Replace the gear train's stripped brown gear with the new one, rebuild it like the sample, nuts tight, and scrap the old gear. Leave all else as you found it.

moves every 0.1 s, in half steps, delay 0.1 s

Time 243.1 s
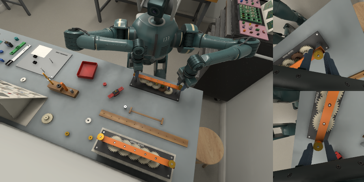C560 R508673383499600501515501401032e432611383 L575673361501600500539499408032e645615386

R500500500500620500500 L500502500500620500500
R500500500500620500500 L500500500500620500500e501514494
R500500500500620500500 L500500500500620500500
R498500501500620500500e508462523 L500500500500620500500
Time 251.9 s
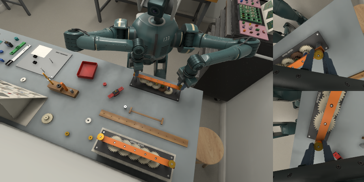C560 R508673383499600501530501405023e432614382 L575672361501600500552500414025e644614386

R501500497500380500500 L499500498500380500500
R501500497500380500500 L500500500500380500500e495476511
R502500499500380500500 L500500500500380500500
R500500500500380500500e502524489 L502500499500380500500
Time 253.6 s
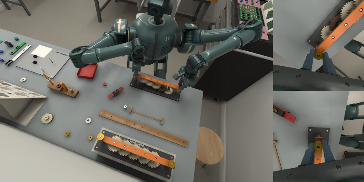C560 R506672383501600499507501600023e434633374 L573672359499600500482500598025e638597394

R496462498500504500500e498472508 L502458499500502500500
R485456496500522500500e489470517 L503450498500514500500
R469462497500544500500 L507452488500530500500
R440476492500564500500 L520468465500550500500
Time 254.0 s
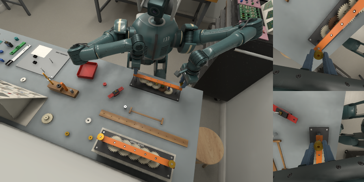C560 R505665383500600499514501599023e433628376 L573664359499600500487500599025e639596396

R411490489500576500500 L534488443500568500500
R397502487500586500500 L543506428502586499500e513534477
R396512488501594502500 L547520423499600498500e508538473
R412536491501598502500 L539546436499606498500e510544472
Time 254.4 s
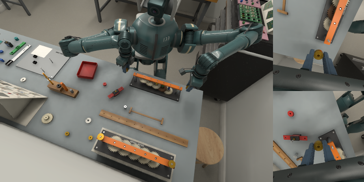C560 R488663381501600499563501578023e417629390 L579661349499600501534499594025e642602393

R436564494501600502500 L525574455497606499500e510548472
R465592494501598502500 L512594475498602501500
R487608494498592501500 L502604492500600500500
R499602498498580501500 L499598498500590500500
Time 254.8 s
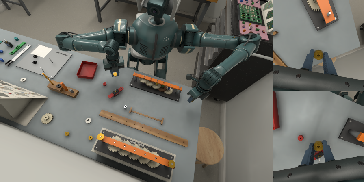C560 R474676379499600500599501515023e406637406 L586675339500600502590500543025e644612387

R501584502499564498500 L500582500498572501500
R502556503499538498500e497514507 L500558500498542501500
R499532503e497504507 L500536500
R498514501 L500516500
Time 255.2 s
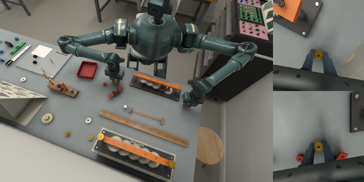C560 R475694379499600500595501468023e405643408 L586693340500600501600500493025e645621383

R500504500500500500521 L500504500500500500519
hold
L500500500
hold
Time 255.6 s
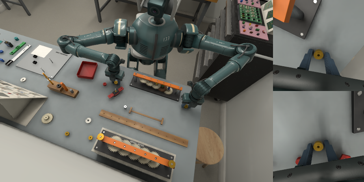C560 R475696379499600500594501467033e405643408 L586695340500600501600500491034e645621382

hold
hold
R501468502 L499470503e501482509
R501438502500502500500 L499438503500504500500
R501434502500514500500 L498410501500520500500
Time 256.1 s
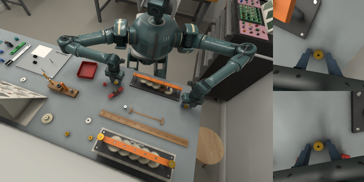C560 R475693379499600500595501467044e405642408 L586693340500600501600500492044e645620383

R501446502500534500533 L494402502500540500500
R504452502500564500500 L482406512500562500500
R509456503500590500500 L464424526500580500503e484472501
R515460504500600500500 L443452540502584499500e474474491
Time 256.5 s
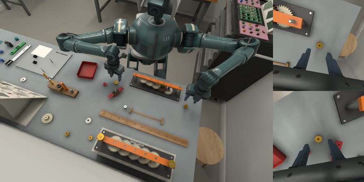C560 R475681380499600500583501444057e406638407 L585673341500600500593500464044e645614386

R518464505502604499500e512470482 L425474553502582499500e468480481
R519464504502606499500e513466484 L417492560500578500495e465486476
R519464504500602500500 L417500563500576500500e461486473
R518466505500590500500 L417504563501572502500e453488469
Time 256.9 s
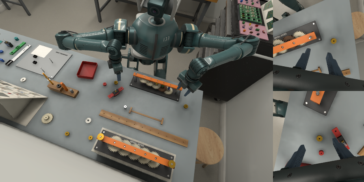C560 R479672380500600501521501402077e408632403 L571666352501600500556499417042e638610382

R515472504500576500500 L414502562501572502500e443488466
R508484502500546500500 L413500560501572502500e436488466
L416500558500572500500
R500500500 L428502548500562500500
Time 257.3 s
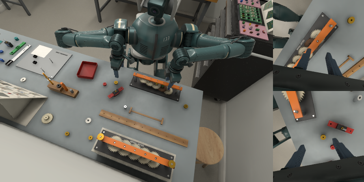C560 R482667380500600501470501405077e410626401 L556666363501600499511499401042e626607375

L445504537501550502500
L470504520501528502500
hold
hold
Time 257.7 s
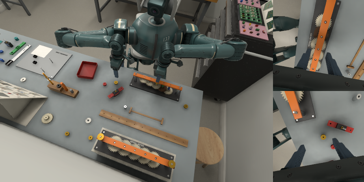C560 R482666380500600501467501406077e410626401 L542667372501600499469500405042e615606370

hold
L502526499
L503550501
L503550501
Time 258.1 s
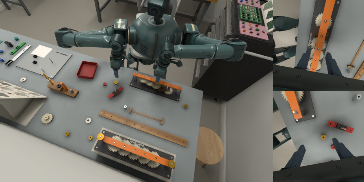C560 R482666380500600501467501405077e410626401 L542667372501600499467499405042e615607370

L500536500
L501520502
hold
L500500500
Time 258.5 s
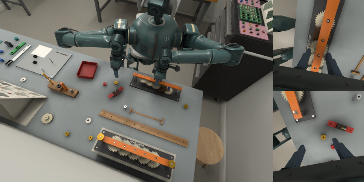C560 R482666380500600501467501405077e410626401 L542677372501600499468500405042e615611368

L499500498500500500460
L500500500500500500460
L500500500500500500464
Le499494503
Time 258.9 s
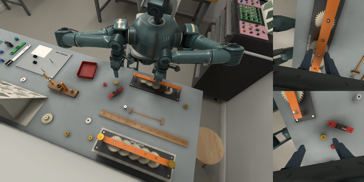C560 R482666380500600501467501405077e410626401 L542677372501600499468499405032e615611368

hold
hold
hold
hold
L502482499
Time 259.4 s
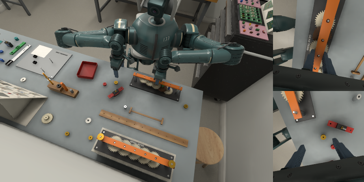C560 R482666380500600501467501405077e410626401 L542677372501600499468500405021e615610368

L503466501
L503458501
L502458499
L501456494
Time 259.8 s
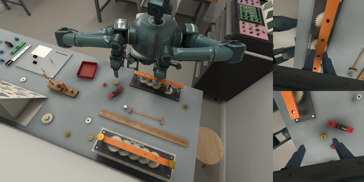C560 R482666380500600501467501405077e410626401 L542671372500600499468499405021e616608370

L498458487
L495472460
L491486429e488504493
L487496405e478512486
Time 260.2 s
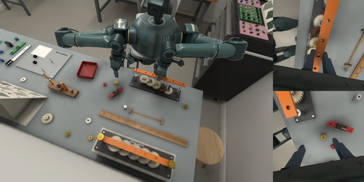C560 R482666381500600501467501405077e410626401 L542663368501600499468499405021e616606371

R504500499 L483498396e471516481
R526500499 L482500394e462518479
R553500496 L482500394e455518479
R578500494 L482504394e451520480
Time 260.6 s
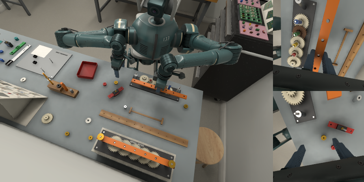C560 R484666380500600501467501406077e412625399 L539662347501600500468500405021e610609367

R593500491 L485514397e448524479
R597500493 L489538411
R595500492 L493564432
R591504492 L495588460
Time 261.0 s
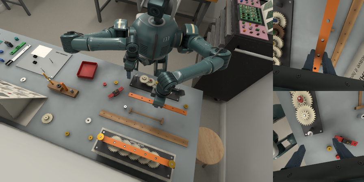C560 R500666379499600501467501405077e428618383 L536664328501600500468500405021e599615362

R581510492 L495600482
R559522495 L495596496
R534532497 L497580499
R514524500 L500556500
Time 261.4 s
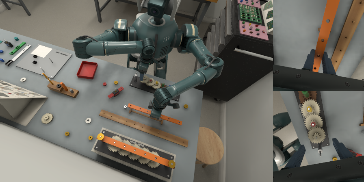C560 R519668378499600501467501406077e444616373 L535683320501600500468500405021e597625359

L503534501
L501516502
L500504500500500500521
hold
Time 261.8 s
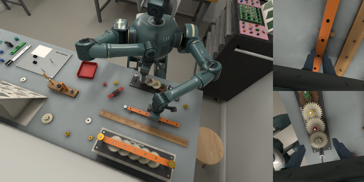C560 R522672378500600501467501406077e446617371 L535694320501600499468500405021e598629358

hold
hold
hold
hold
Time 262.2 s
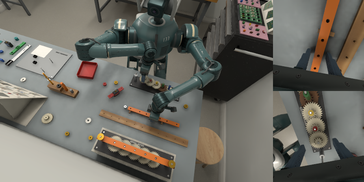C560 R522672378500600501467501405077e446617371 L535694320501600499468500405042e597629358

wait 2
R498524501
R498546501
R497548499e500516493
R499534498
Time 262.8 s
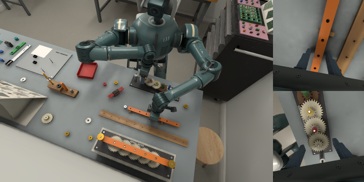C560 R521678378500600501467501405077e446619370 L535694320501600499468500405042e597629358

R500518500
hold
hold
R500500500500500500471
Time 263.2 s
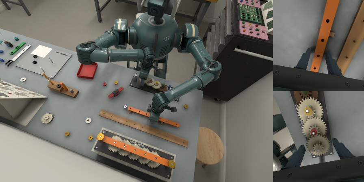C560 R521681378500600501467501405077e446621370 L535694320501600499468500405042e597629358

hold
hold
hold
hold
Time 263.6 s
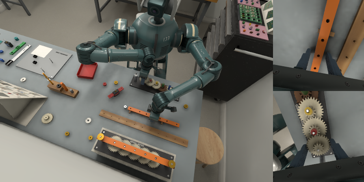C560 R521681378500600501467501405062e446621370 L535694320501600499468500405042e597629358

hold
L502470499
L501440497
L503432498
R499496498 L509442503
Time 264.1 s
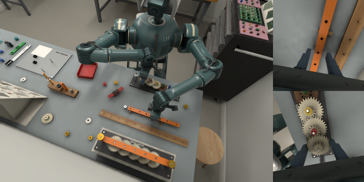C560 R521681378500600501467501405062e446621370 L535688320501600499468499405042e598626358

R499476498 L534456508
R499454498 L560472515
R499444498 L584480521e580478523
R501446497 L594480526
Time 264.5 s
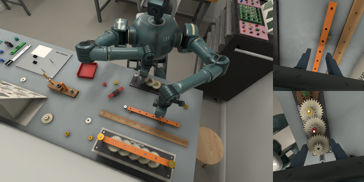C560 R521677378500600501467501405062e446619371 L542678322501600499468499405042e605621361

R501454480 L600480527
R504464456 L600480527
R507482431 L600480527
R509496412 L600482527
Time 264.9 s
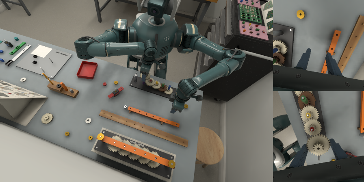C560 R521667373500600501467501406062e446615372 L563674327500600499468499405042e625619369

R509502405 L599480526
R509506405e520510487 L597480527e568502556
R505526417e520514487 L598482528
R503552436 L595484528
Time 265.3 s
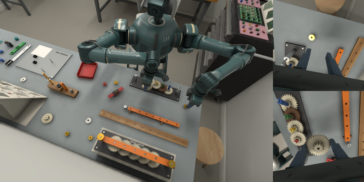C560 R523667353500600502467501406062e449618369 L584669333500600499468499405042e642619380

R502576460 L583486524
R501590480 L568486519
R499594496 L539492512
R497586499 L512498504
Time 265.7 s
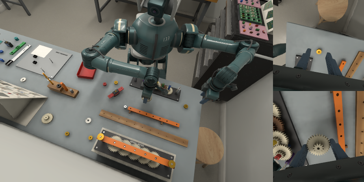C560 R524681344499600501467501405062e451626366 L603666339500600499468499405042e653623392

R498564501
R502538499
R502518499
R502506499500500500515
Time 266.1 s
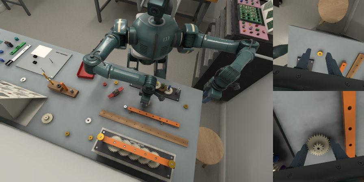C560 R524695344500600501467501405062e451633365 L604666339501600499468499405042e654623393

hold
hold
hold
hold
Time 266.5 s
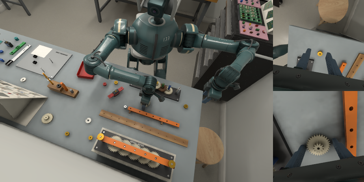C560 R524696343500600501467501405077e451634365 L604666339501600499468500405042e654623393

hold
R501472502
R502442503
R502430503
R502434503
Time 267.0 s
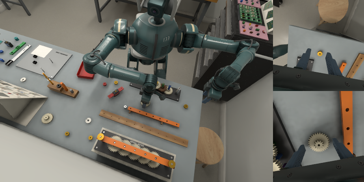C560 R524690344500600501467501405077e451631365 L604666339501600499468500405042e654623393

R504430514
R508428531e502458511
R513446556e502460511
R518468577
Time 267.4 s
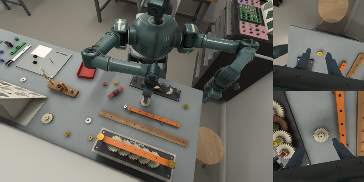C560 R525675347500600501467501405077e452623367 L604666339501600499468500405042e654623393

R521486589
R522498591
R519502583
R514502568
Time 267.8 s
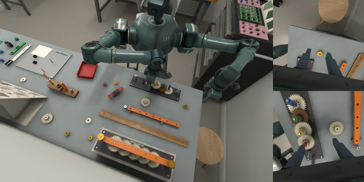C560 R529671363500600500467500405077e454618368 L604666339501600499468500405042e654623393

R507500539
R503500512
hold
hold
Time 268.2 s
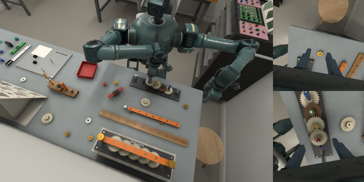C560 R531671375500600500467500406077e456616368 L604666339501600499468500405042e654623393

R502530499
R502558499
R500558500 L502500499
R500542500e502512496
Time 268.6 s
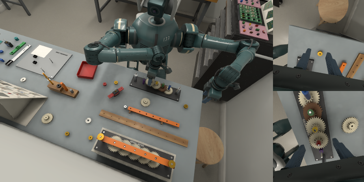C560 R532677374500600501467501405077e456619366 L604666339501600499468500405042e654623393

R500522500e502504499
R500508500
hold
hold
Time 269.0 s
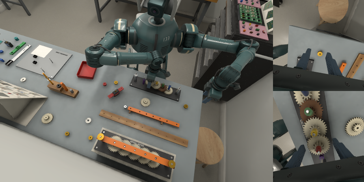C560 R532683374500600501467501405077e457621366 L604666339501600499468500405042e654623393

R500500500500502500471
hold
hold
hold
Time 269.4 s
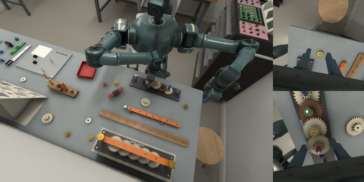C560 R532683374500600501467501406063e457621366 L604666339501600499468500405042e654623393

hold
hold
R498482501
R498464501
